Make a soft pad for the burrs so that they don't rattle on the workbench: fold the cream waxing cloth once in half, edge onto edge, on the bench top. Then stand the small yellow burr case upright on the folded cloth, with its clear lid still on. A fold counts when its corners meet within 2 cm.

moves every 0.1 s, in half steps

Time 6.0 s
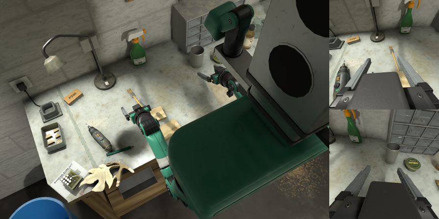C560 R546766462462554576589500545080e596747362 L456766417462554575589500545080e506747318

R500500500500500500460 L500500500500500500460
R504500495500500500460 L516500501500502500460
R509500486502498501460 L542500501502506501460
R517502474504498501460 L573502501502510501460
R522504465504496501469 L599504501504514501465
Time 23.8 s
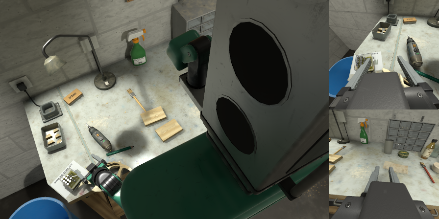C560 R572770423454530583588500548028e582751313 L405777351438557553565499576080e489751279

L404504440498476499500
L436502459498484499500
L467500480
hold
hold
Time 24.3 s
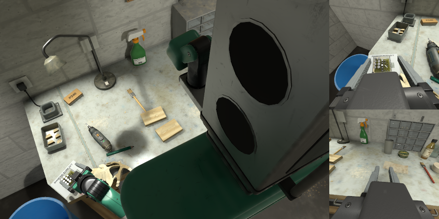C560 R572770423454530583588500548028e582751313 L393778343433558546556500583080e484750281

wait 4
L501500503
hold
hold
hold
L494520492497502497500
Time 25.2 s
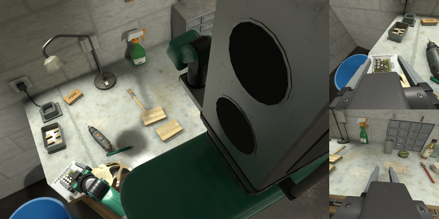C560 R572770423454530584588500548028e582751313 L393778343432558545556500583080e484750281

L487540487494504492500
L480562489490504486500
L481572500489502484500
L485570508489502484500
L491558508492500487500
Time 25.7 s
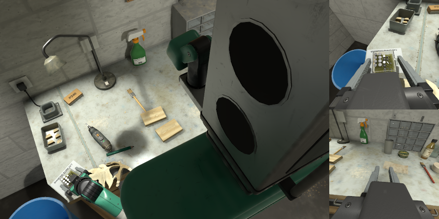C560 R572770423454530583588500548028e582751313 L389790342439566543558500582080e479749284

L494534504494500492500
hold
L500504500
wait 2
L500500500500500500475
hold
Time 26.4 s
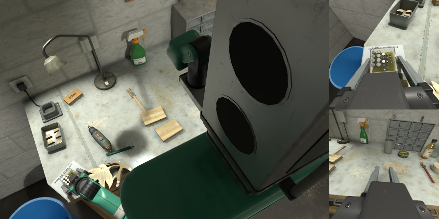C560 R572770423454530584588500548028e582751313 L389794343441570541558500582080e477748285

hold
hold
hold
hold
hold
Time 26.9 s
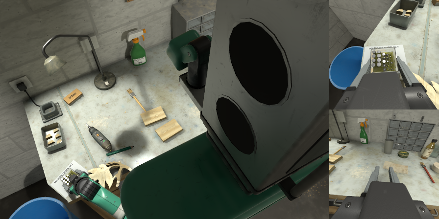C560 R572770423454530584588500548028e582751313 L389794343441570541558500582066e477748285

hold
L500478500503500505500
L500454500506500508500
L500430500510500514500
L501420498513500517500
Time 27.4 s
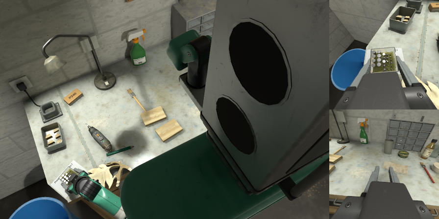C560 R572770423454530584588500548028e582751313 L389788343439566543558500582066e478748284

L501418498515500520500
L501422498513500519500
L500446500510500514500
L500472500
hold
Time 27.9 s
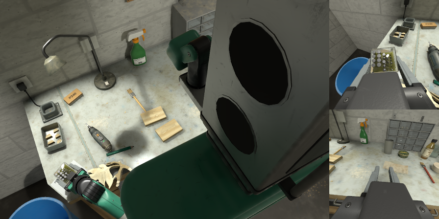C560 R572770423454530584588500548028e582751313 L389774342432555548557500582066e483750282

hold
hold
B500499500
B501493500
B503484500
B506472500
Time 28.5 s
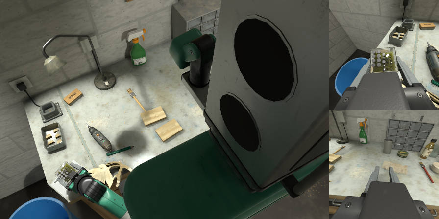C560 R574770424454530584588500548028e585751315 L391774344432555548558500582066e485750283

L501500503 B508461500
B510451500
B511443501
B513438501
B513435501
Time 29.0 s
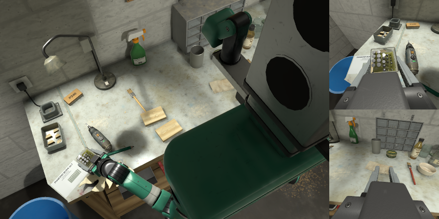C560 R595770441454530583588500548028e606751331 L412774360432555548557500582066e506750300

B514434500
B513434500
B513437500
B511443500
B510451500
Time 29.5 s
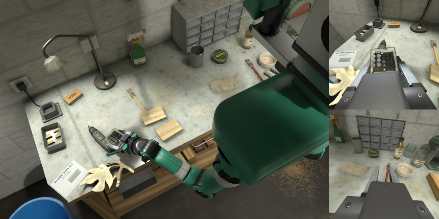C560 R622770462454530583588500548028e632751352 L439774381431555548557500582066e533750320

B508460501
B506470501
B504482500
B502493500
hold
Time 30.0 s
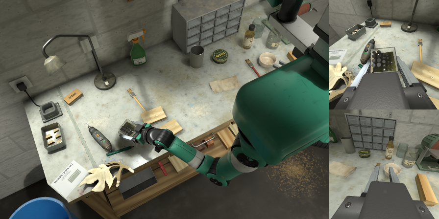C560 R633770471454530583587500549028e644751361 L450774390431555548557500582066e544750329

hold
hold
hold
L525500515500504500500
L549500529500508500500
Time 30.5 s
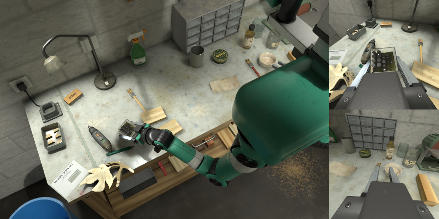C560 R632770470454530583587500549028e643751361 L450774390432555548558500582066e544750329

L579502548500512500500
L594502559502514501500
L603502564502516501500
L607502565502518501500
L607502565500518500500
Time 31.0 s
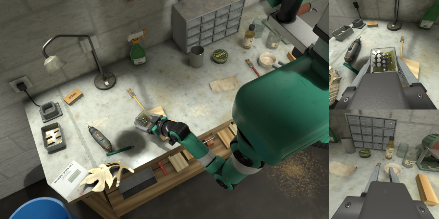C560 R632770470454530583587500548028e643751361 L470775402436554555565500576066e552751326

L607502565500518500500
L607502565500518500500
L607502565503518499500
L607502565503518499500
L607502565503518499500
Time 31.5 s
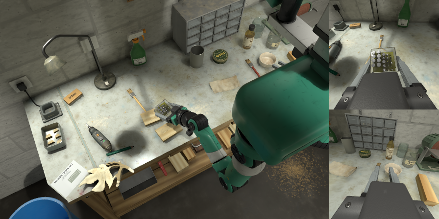C560 R632770470454530583587500548028e643751361 L493775416443554562574500567066e555751324

L607502565500518500500
L607502565500518500500
L609502566502518501500
L609502564504518501500
L609502564506518502500
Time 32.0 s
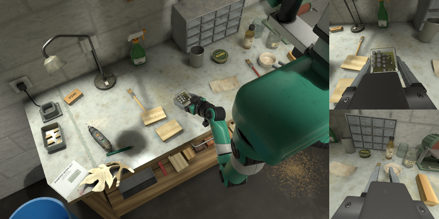C560 R632770470454530583587500548028e643751361 L516776430451553570582500557066e555751328

L607502563504518501500
L607502565504518501500
L607500565502518501500
L607500563500518500500
L609502564500518500500
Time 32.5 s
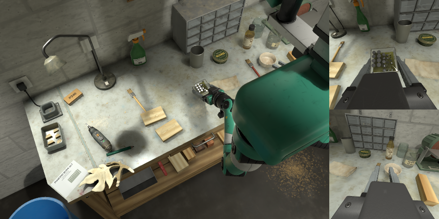C560 R632770470454530583588500548028e643751361 L539776444460550576588500547066e558749337

L607502563498518499500
L609502564497518497500
L607502563495518496500
L604506562492518497500
L587522556489514496500
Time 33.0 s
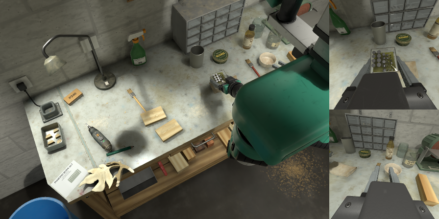C560 R632770470454530583588500548028e643751361 L562777458470553579594500535066e564745351

L563534546483512494500
L535532529
L515518513
hold
hold
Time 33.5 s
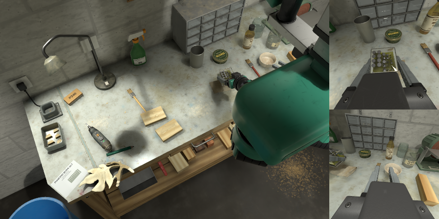C560 R632770470454530583587500549028e643751361 L570782464475559577595500530066e568740359

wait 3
L498500499
hold
hold
L498498499
hold
hold
